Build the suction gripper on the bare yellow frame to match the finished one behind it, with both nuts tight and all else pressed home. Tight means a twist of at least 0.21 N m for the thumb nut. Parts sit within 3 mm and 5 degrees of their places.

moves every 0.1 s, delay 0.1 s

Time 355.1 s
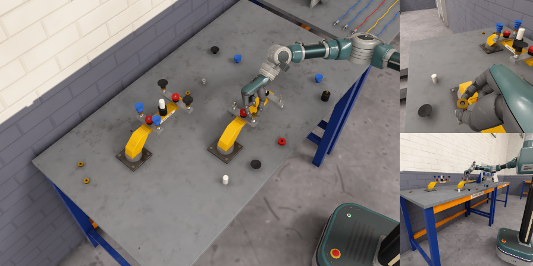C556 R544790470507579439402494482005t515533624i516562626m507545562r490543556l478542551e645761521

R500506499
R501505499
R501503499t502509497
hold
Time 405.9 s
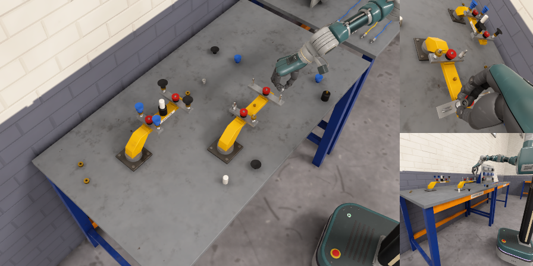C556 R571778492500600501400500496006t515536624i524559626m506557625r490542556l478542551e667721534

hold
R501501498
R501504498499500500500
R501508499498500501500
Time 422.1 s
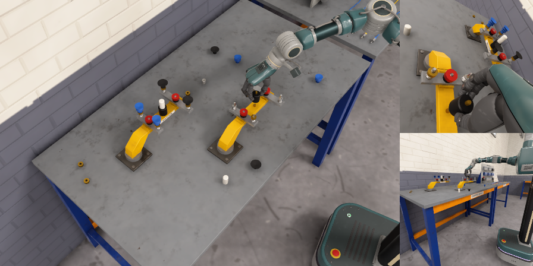C556 R547784490500600499404499470025t514525625i525565626m507566625r490543556l478542550e648726523

Ri498493498
hold
hold
R501507498t501511498e499501499
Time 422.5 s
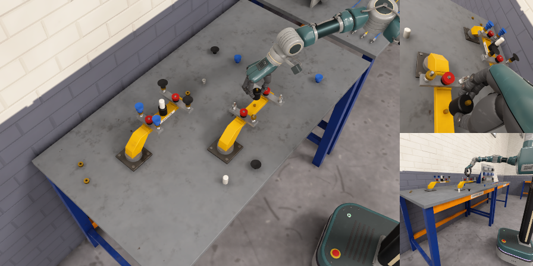C556 R547782490500600499404499470025t515525624i524565626m507566625r490543556l478542550e648725523

R500514498
R500518498500500501500
R500517499
R501514499
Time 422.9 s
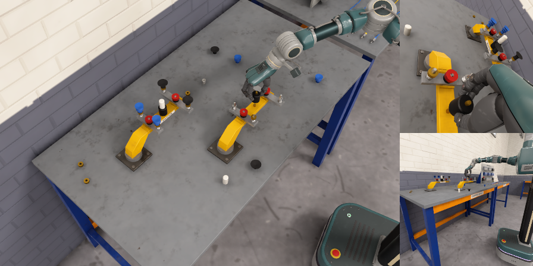C556 R547787489499600499405499470025t514525625i524565626m507565625r490543556l478542550e648727523

R501510499499500500500
hold
hold
hold
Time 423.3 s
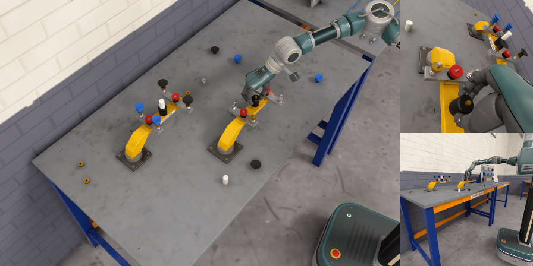C556 R547792490499600497405498470025t514525625i524565626m507565625r490543556l478542550e648730524

hold
R501501498
hold
R501503498
R501503499
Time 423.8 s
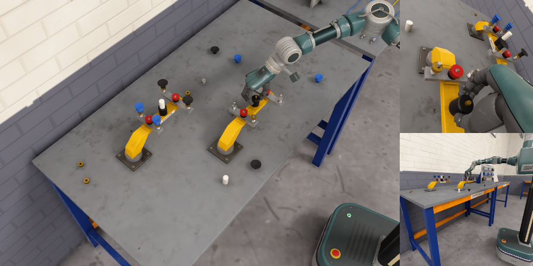C556 R547792489499600498405498470025t514525625i524565626m507565625r490543556l478542550e648730524

R501503499
R500503499
hold
hold
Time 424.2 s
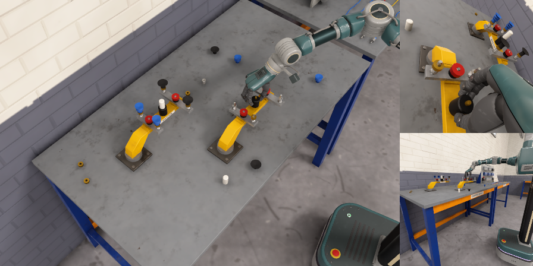C556 R547794490499600497405498470025t514525625i524565626m507565625r490543556l478542550e647731524

R501499498
hold
hold
hold
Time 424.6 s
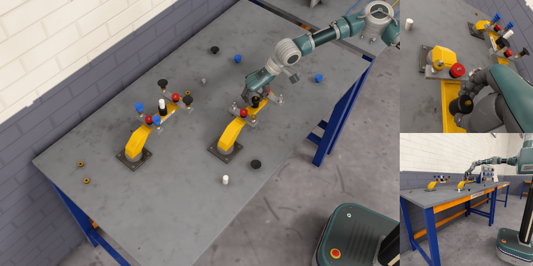C556 R547794489499600498405498470025t514525625i524565626m506565625r490543556l478542550e647731524

R501500499t502518495i499490497m499493497r500499501l501500501
R501501498t503526492i498486495m499489495
R501502498t503528491i498485495m499488495l500500501
R500503498t503528491i497485495
R500506499r500501499
R501509498l500500499
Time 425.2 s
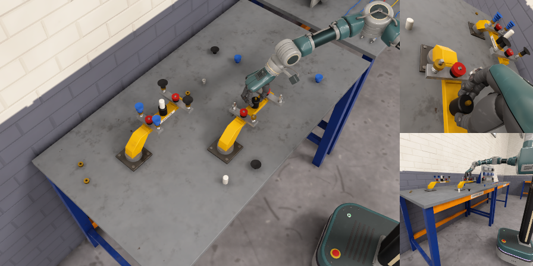C556 R547795489499600497405498470023t514526625i525564626m505564624r490543557l478541552e647731524

R501512499t504530490i497484495m500488495
R500515499t505533488i497483494m500486494e498506499
R500516499t505536485i497481493m500485493e497504498
Rt505538484i497480492m500485494e499503499
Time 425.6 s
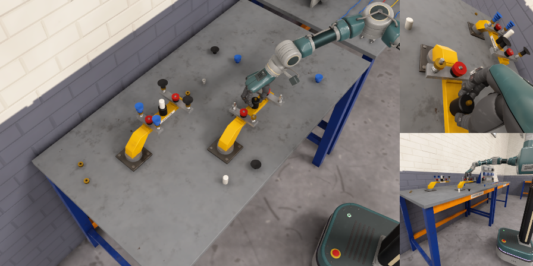C556 R547795489498600497404497471023t514526624i524563626m505564624r490543556l478541551e647732523

hold
hold
R501508499
R501502499
